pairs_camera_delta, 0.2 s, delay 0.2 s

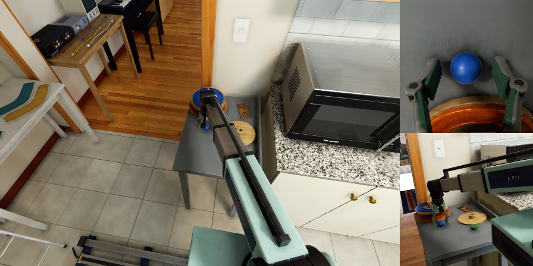R 37 -36 1118, 0 60 80, -99 -13 10, 64. Camera 895, 0 -60 -80

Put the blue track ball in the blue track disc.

position x=+0 y=+1 z=+0 grip=-34
